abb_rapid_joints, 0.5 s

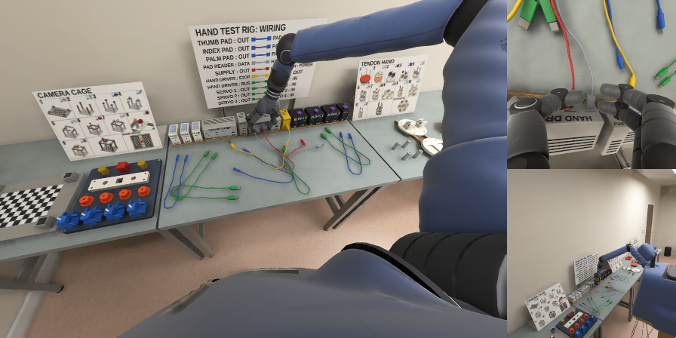R joints 109 42 -118 104 -57 18 52, 775 -183 70, 0 29 -96, -20 94 29, 22, tips 0 -23 159, 15 22 160, -15 21 160. Torso joints 607. Base. Head -12 52. Camera 130 -20 615, 60 -13 -79, -21 -98 0
MoveAbsJ [109.1,42.4,-118.3,103.9,-56.7,18.1,51.5], vmax, fine, tool0;
g_MoveTo 22.1;
Set_thumb [0.0,-23.0,158.5];
Set_index [15.2,21.8,159.8];
Set_middle [-15.2,21.4,159.8];
Set_torso [606.9];
Set_base [0.0,0.0,0.0];
Set_head [-11.9,52.0];

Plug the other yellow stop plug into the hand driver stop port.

MoveAbsJ [110.2,38.0,-117.9,105.2,-59.7,16.9,52.1], vmax, fine, tool0;
g_MoveTo 22.5;
Set_thumb [0.0,-23.5,158.5];
Set_index [15.2,22.5,160.3];
Set_middle [-15.2,22.0,159.9];
Set_base [0.0,0.2,0.1];
